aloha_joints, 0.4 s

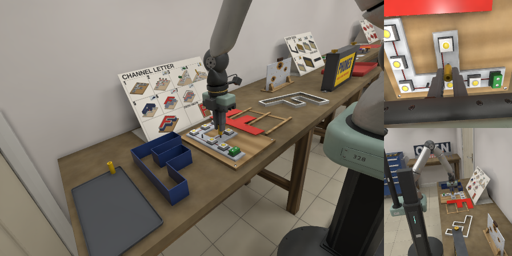R joints 70 31 0 123 1 26 -70, 189 -396 845, 1 0 -100, 1 100 0, 14. Torso joints 520. Camera 608 34 1148, -51 -73 -44, -78 62 -12
[1.219, 0.546, 0.005, 2.141, 0.011, 0.450, -1.218, 0.13, 0.520]

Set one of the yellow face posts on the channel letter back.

[1.219, 0.562, 0.006, 2.141, 0.011, 0.434, -1.218, 0.00, 0.520]
